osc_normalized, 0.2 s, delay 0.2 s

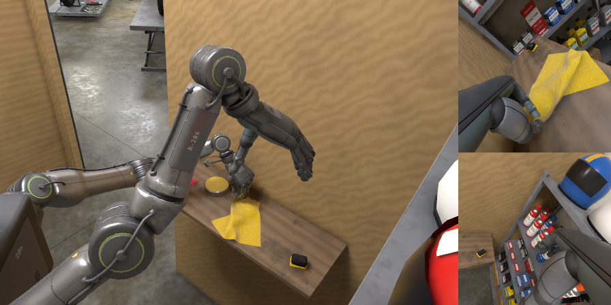R 710 14 630, 0 0 -100, 100 0 0, 114, tips 18 -13 147, 25 124 148, 5 125 149, -15 125 145, -33 123 122. L 760 557 41, 8 7 -99, -68 73 0, 0, tips 18 -46 147, 20 -64 148, 8 -54 74, -12 -51 67, -26 -49 61. Camera 550 -547 1081, 11 80 -59, 99 -10 6

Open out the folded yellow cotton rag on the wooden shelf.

[0.000, 0.000, 0.000, 0.000, 0.000, 0.000, -1.00, 0.000, 0.000, 0.000, 0.000, 0.000, 0.000, 0.000, 0.000, 0.000, 0.000, 0.000, 0.000, 0.000, 0.000, 0.000, -0.018, -0.002, -0.018, 0.000, 0.000, 0.000, 1.00, 0.000, 0.000, 0.000, 0.000, 0.000, 0.000, 0.000, 0.000, 0.000, 0.000, 0.000, 0.000, 0.000, 0.000, 0.000]
